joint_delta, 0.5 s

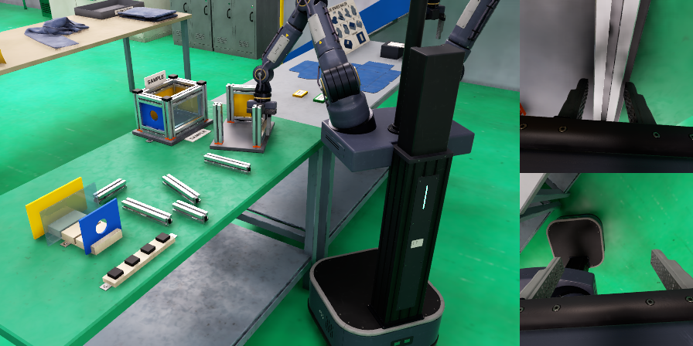R joints -14 -6 -12 105 -22 82 5, 333 -296 351, 0 0 -100, 0 -100 0, 110. L joints -14 54 -61 114 29 33 -82, 313 403 40, -23 12 -97, -47 -88 0, 45. Torso joints 594. Base. Camera -1457 961 888, 83 -26 -49, -30 -95 0

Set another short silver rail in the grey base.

L377417375505412612541500 B500500500
